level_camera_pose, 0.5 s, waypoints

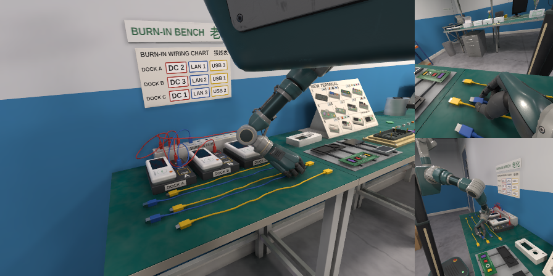R 301 332 606, 64 71 30, 41 1 -91, 5, tips 18 29 125, 18 54 126, 6 44 69, -10 40 61, -21 39 55. Base. Camera 345, -2 31 95, 100 7 0
R575583401564571530541501409005t500500500i500500500m500500500r500500500l500500500 B500500500

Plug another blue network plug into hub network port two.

R571565401560576526531507405000t498510497i500490496m500500495r500501496l500501497
